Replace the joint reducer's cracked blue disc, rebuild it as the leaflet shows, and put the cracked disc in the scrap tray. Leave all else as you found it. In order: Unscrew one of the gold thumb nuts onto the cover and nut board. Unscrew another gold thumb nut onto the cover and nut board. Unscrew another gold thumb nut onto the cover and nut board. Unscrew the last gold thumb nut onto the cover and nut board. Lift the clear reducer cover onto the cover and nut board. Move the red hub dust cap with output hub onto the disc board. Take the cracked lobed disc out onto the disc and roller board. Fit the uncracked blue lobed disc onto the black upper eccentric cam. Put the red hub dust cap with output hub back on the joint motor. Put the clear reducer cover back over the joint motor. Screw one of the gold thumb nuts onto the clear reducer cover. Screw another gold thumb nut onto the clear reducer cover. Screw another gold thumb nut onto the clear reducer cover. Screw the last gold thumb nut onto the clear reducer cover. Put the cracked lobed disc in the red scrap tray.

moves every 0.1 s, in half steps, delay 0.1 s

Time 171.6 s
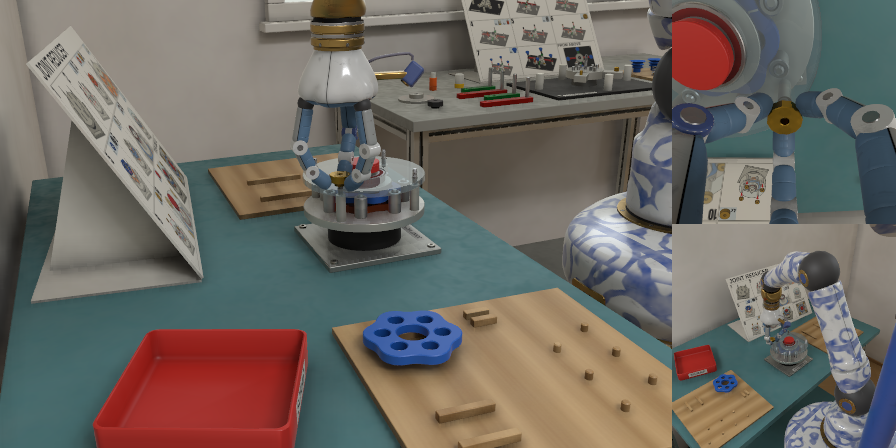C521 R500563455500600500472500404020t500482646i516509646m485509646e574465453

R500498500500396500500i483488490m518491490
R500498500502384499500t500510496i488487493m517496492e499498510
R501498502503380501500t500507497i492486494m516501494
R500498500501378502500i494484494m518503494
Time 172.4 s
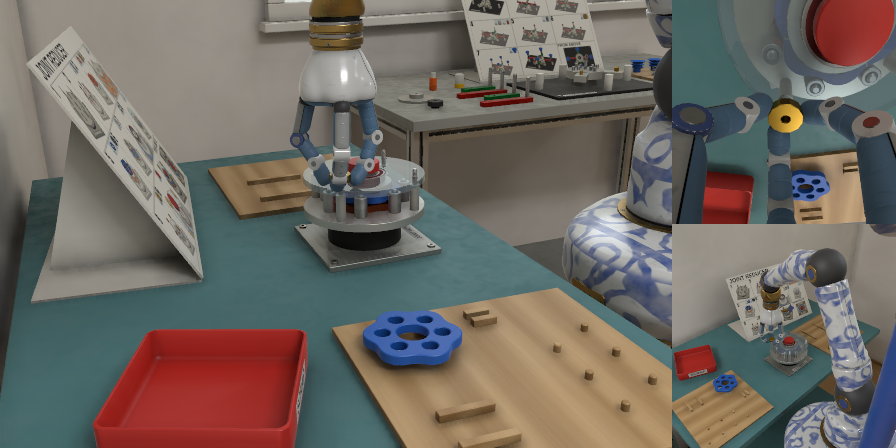C521 R500563454500600500595500470020t500482646i512515646m484504646e573465459

R499494506m519500491
R499492506m518500492
R499490506
hold
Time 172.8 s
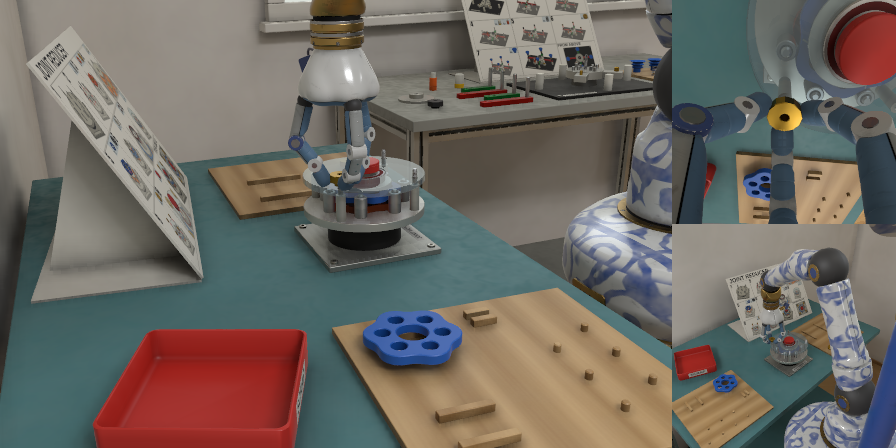C521 R500563454501600499599499490019t500481646i511515646m486506646e573465460

Rm514495493
Ri486483489m508492495
Ri484484489m506491496
Rt500507497i492492495m503495498
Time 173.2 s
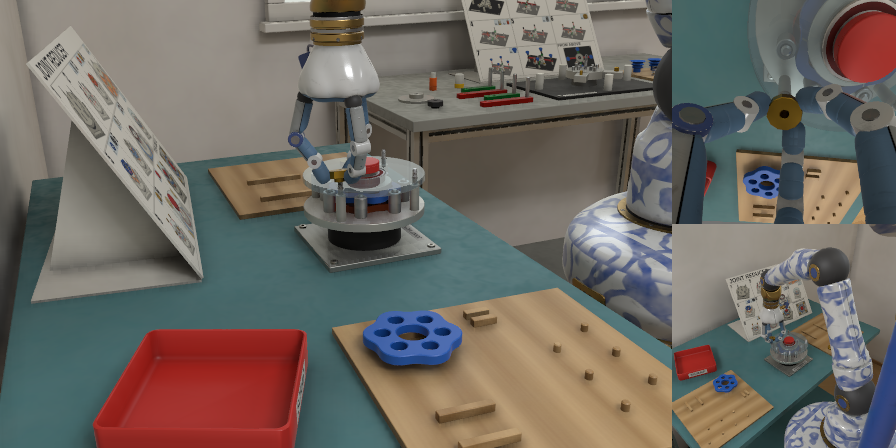C521 R500562454500600499599499490020t500481646i519507647m493513644e574464460

Rt500501500i499500500m501501500
R497500507501504502500t500499500i501500500m500501500
R499500506501506502500t500499500i502500500m500501500
R499500503500530500500t500498499i502500499m499500499
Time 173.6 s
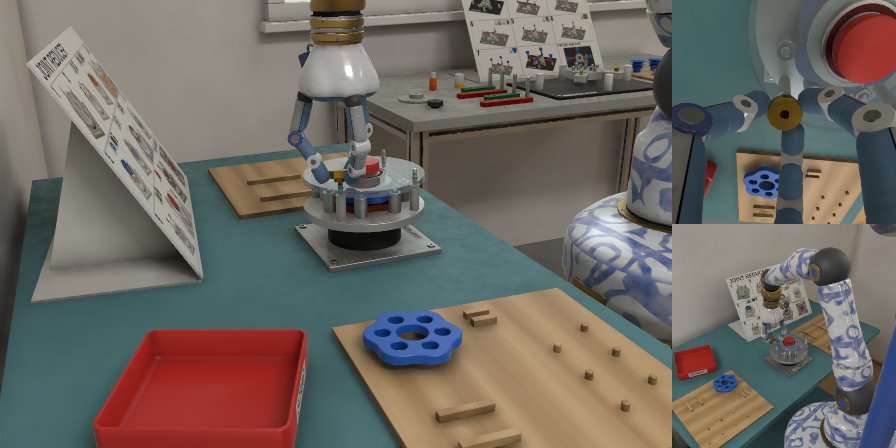C521 R500562454500600499599500489023t500480647i519509647m491514645e574464460

R498502501500572500500t500497500i503501500m499500499
R498504501500602500500t500496500i503503500m492500500
R500504500500616500500i502503500m490501501e501504478
R500502500499618498500i500503500m489500502
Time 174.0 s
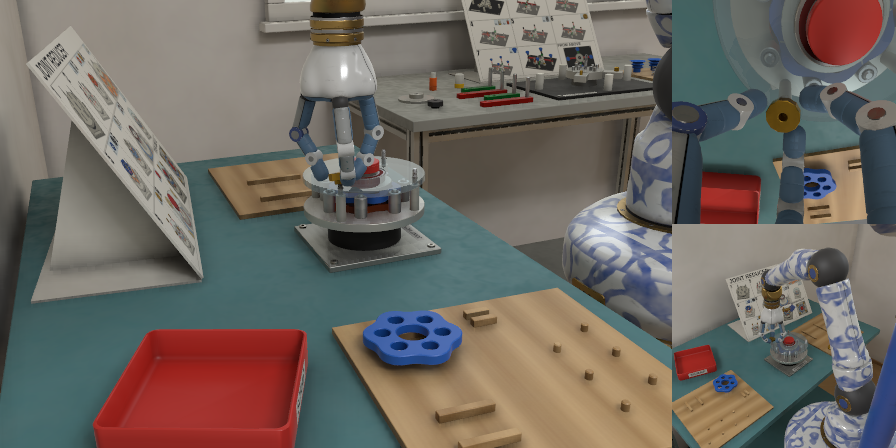C521 R500562455500600500584500446029t500476647i522510647m488516644e574464458

R502502499499620498500m492497502
R500502500500618500500m497497501
R500504500500614500500
R500502500500586500500
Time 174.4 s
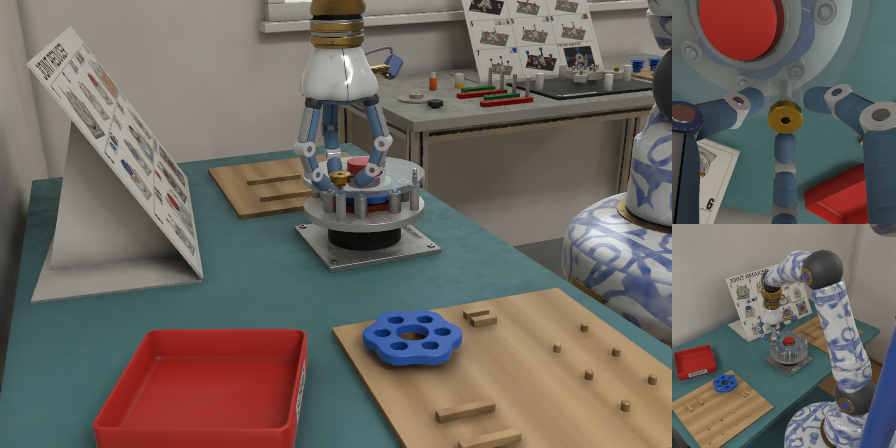C521 R500563455500600500511500401035t500475647i522512647m477513647e574465454

R500500500500542500500
R500500500
hold
hold
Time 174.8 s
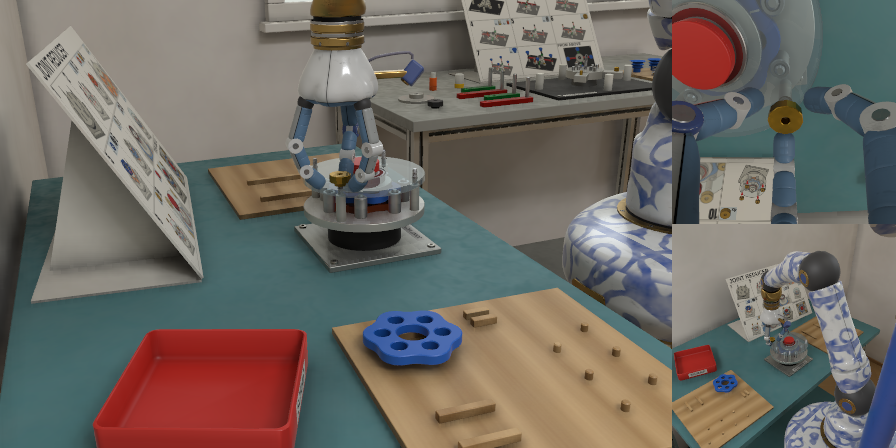C521 R500563455500600500473500404035t500475647i522513647m478513646e574465453

Rt500505500i495497500m504498500
hold
Rt500505500i495497500m504497500
Rt500505500i494497499m504497500
Rt500505500i499499499m504497500
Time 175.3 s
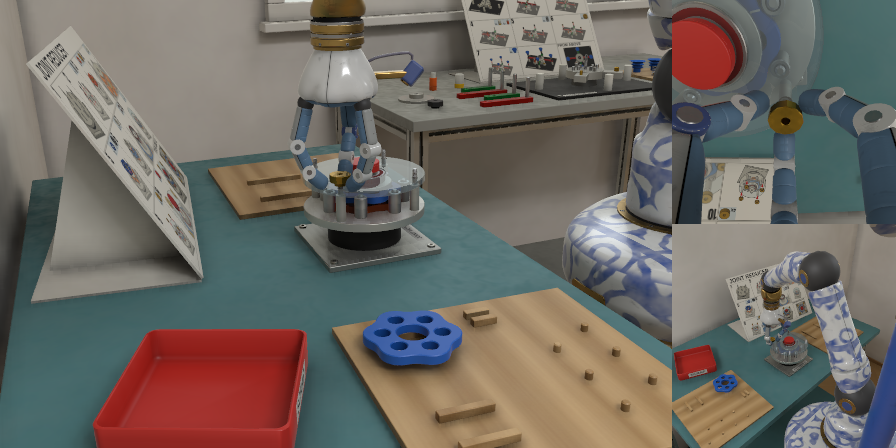C521 R500563455500600500473500404026t500480647i518510647m481511646e574465453

Rt500501500m504498500
Rt500505497i492495496m506497497
Rt500509495i485492493m511494494
R500500500500476500500t500510495i484491493m512493493
R500498500500430500500i485492493
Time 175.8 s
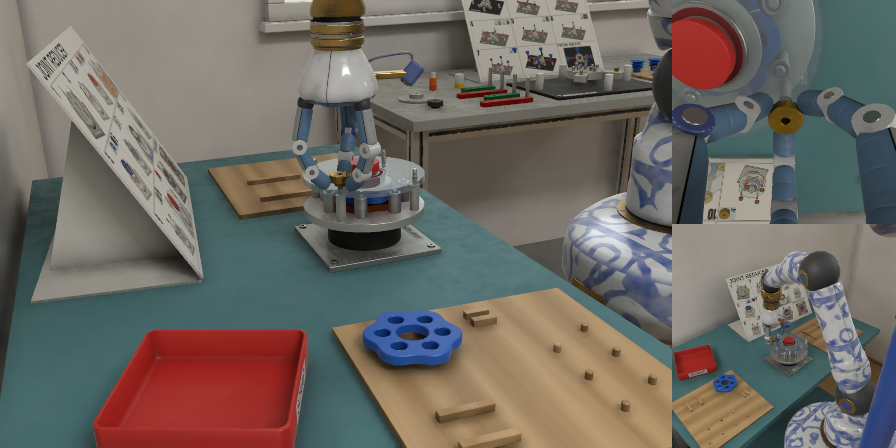C521 R500563455500600500473500404021t500482646i517509647m484509647e574465453

R500498500500396500500t500510496m513493494e499498510
R500498500500384500500i487489493m514496494
R500498500500380500500i490486493m516499493
R501498502500378500500i492482493m516503494
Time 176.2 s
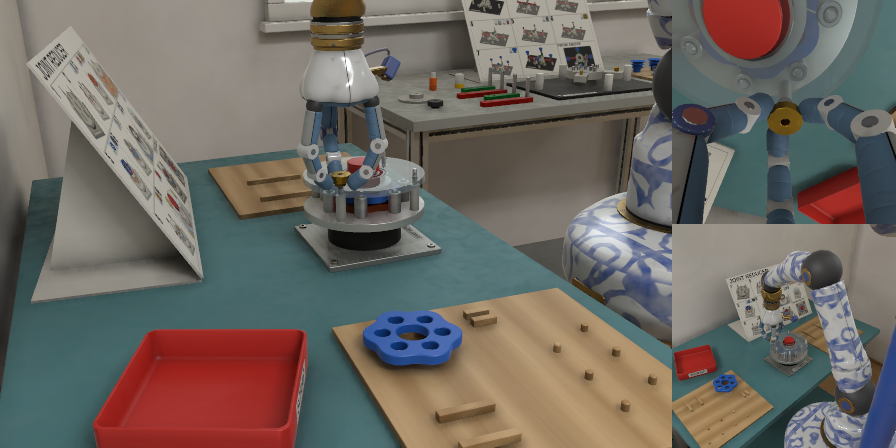C521 R500563455500600500537500407020t500483646i512514646m482503646e573465455

R502498499501382502500t500511495i493477492m518506494
R502498499501382502500t500512494i491476490m521508493
R502498503500408500500t500514493i492474489m521506492
R501496506500454500500m518504493
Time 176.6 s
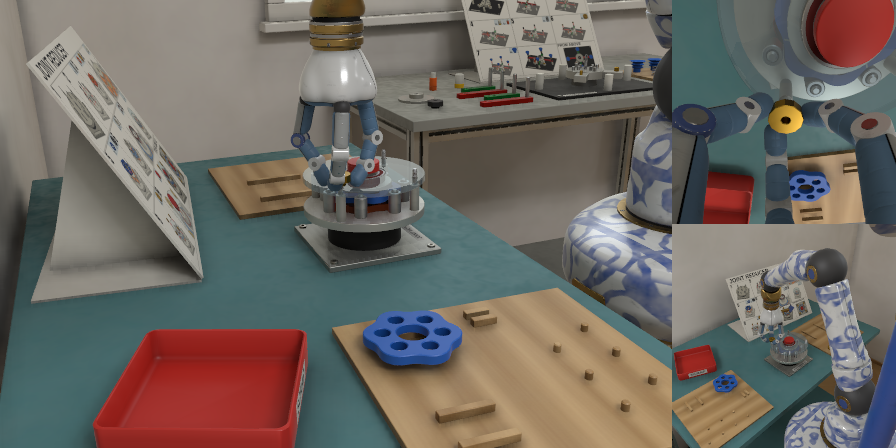C521 R500563454500600499595500470019t500482647i510516646m485504645e573465459

R500494507m517503493
R499490503
Ri492476490m515496493
R498492504
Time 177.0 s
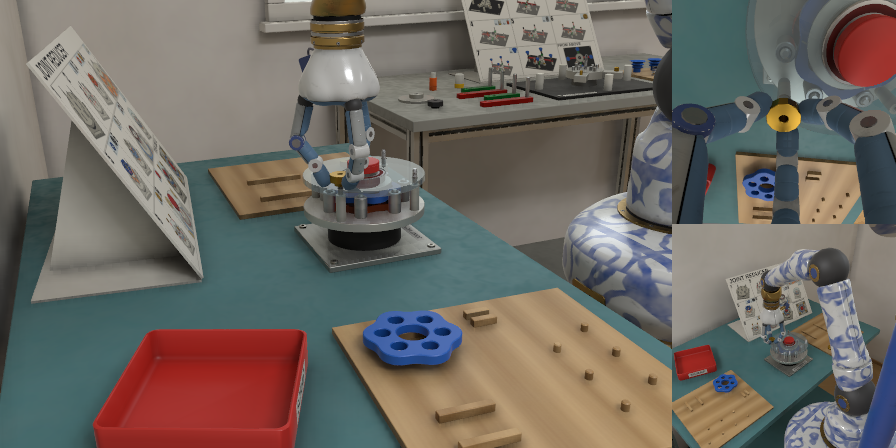C521 R500563454500600499599499490019t500481647i512513646m487511645e573465460

Rm512493493
Rm508491494
Ri486480488m505490495
Rt500508496i491491495m503495498
